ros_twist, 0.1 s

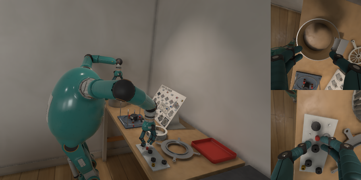R 330 -396 58, 1 1 -100, 98 22 1, 22, tips 0 -20 146, 12 19 146, -12 19 146. L 379 419 217, 0 1 -100, 98 21 1, 68, tips 0 43 145, 12 -42 147, -12 -42 147. Base. Camera -115 -1180 615, 39 89 -25, 92 -38 8

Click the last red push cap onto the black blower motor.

right_twist: {linear: {x: 0.007, y: 0.005, z: -0.046}, angular: {x: 0.00, y: 0.00, z: 0.00}}
right_gripper: {position: 0.022}
right_thumb: {thumb_x: 0.000, thumb_y: 0.000, thumb_z: 0.000}
right_index: {index_x: 0.000, index_y: 0.000, index_z: 0.000}
right_middle: {middle_x: 0.000, middle_y: 0.000, middle_z: 0.000}
left_twist: {linear: {x: 0.000, y: 0.000, z: 0.000}, angular: {x: 0.00, y: 0.00, z: 0.00}}
left_gripper: {position: 0.069}
left_thumb: {thumb_x: 0.000, thumb_y: 0.000, thumb_z: 0.000}
left_index: {index_x: 0.000, index_y: 0.000, index_z: 0.000}
left_middle: {middle_x: 0.000, middle_y: 0.000, middle_z: 0.000}
cmd_vel: {linear: {x: 0.000, y: 0.000}, angular: {z: 0.00}}
